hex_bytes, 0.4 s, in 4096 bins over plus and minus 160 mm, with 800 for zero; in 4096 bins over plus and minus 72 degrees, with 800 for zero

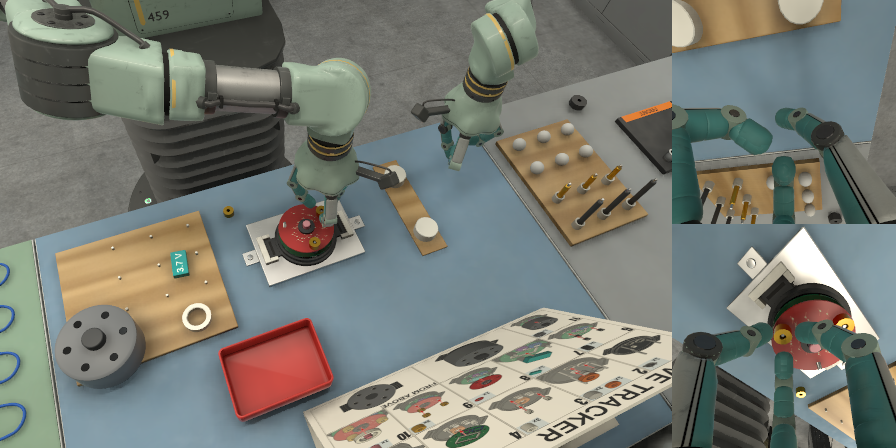R 32 646 417, 0 100 0, -75 0 -66, 23, tips 0 -20 146, 17 10 147, -17 10 146. L 258 641 534, 1 100 0, -69 1 72, 9, tips 0 0 147, 16 -10 108, -16 -10 109. Base. Camera 721, 7 86 51, 100 -8 0

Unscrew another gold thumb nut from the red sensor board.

8037FB807809804D9CD52800800800800800800800800800800800800800800800EEC800800800800800800800800800800800800
